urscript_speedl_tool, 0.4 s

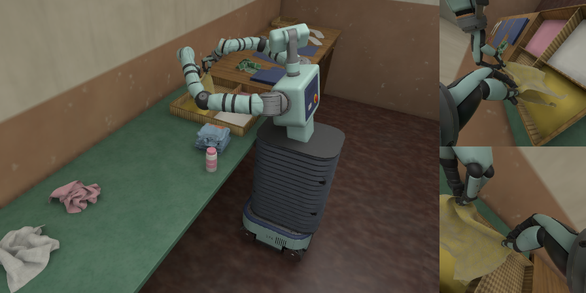R -65 774 1771, -7 100 4, -87 -8 49, 0, tips 18 33 105, 18 42 105, 4 38 104. L -126 774 1659, -13 99 7, -49 0 -87, 0, tips 14 -46 102, 19 -54 105, 4 -30 100. Base. Camera 1016, 1 60 80, 100 -2 0

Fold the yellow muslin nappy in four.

speedl(in_tool([0.000, 0.003, -0.069, -0.03, 0.01, 0.00]), a=5) # right
rq_move(255) # right
set_thumb([0.000, 0.000, 0.000]) # right
set_index([0.000, 0.000, 0.000]) # right
set_middle([0.000, 0.000, 0.000]) # right
speedl(in_tool([-0.008, -0.003, -0.067, 0.00, -0.01, 0.00]), a=5) # left
rq_move(255) # left
set_thumb([0.000, 0.000, 0.000]) # left
set_index([0.000, 0.000, 0.000]) # left
set_middle([0.000, 0.000, 0.000]) # left
set_base([0.000, 0.000, 0.000])
